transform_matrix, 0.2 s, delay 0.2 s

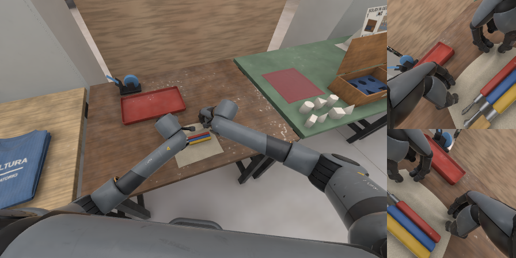R 598 -8 15, 0 0 -100, 84 55 0, 17, tips 18 34 121, 25 68 123, 6 68 122, -13 40 62. L 536 137 16, 0 0 -100, -97 -24 0, 21, tips 18 -31 122, 26 -69 124, 6 -69 124, -13 -40 64. Base. Head 6 54. Camera 122 7 635, 58 6 -81, 10 -100 0
right matrix: -0.546 0.838 0.000 0.598 0.838 0.546 -0.002 -0.008 -0.001 -0.001 -1.000 0.015; gripper: 0.017; thumb: 0.018 0.034 0.121; index: 0.025 0.068 0.123; middle: 0.006 0.068 0.122; ring: -0.013 0.040 0.062
left matrix: 0.235 -0.972 0.000 0.536 -0.972 -0.235 0.000 0.137 0.000 0.000 -1.000 0.016; gripper: 0.021; thumb: 0.018 -0.031 0.122; index: 0.026 -0.069 0.124; middle: 0.006 -0.069 0.124; ring: -0.013 -0.040 0.064
base: 0.000 0.000 0.000
head: 0.097 0.950

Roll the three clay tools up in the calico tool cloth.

right matrix: -0.545 0.838 -0.005 0.597 0.838 0.545 -0.004 -0.009 -0.001 -0.006 -1.000 0.013; gripper: 0.026; thumb: 0.017 0.025 0.123; index: 0.025 0.069 0.124; middle: 0.006 0.070 0.124; ring: -0.013 0.040 0.063
left matrix: 0.235 -0.972 -0.005 0.534 -0.972 -0.235 0.000 0.136 -0.001 0.005 -1.000 0.014; gripper: 0.031; thumb: 0.017 -0.025 0.123; index: 0.026 -0.071 0.125; middle: 0.006 -0.071 0.125; ring: -0.013 -0.040 0.066
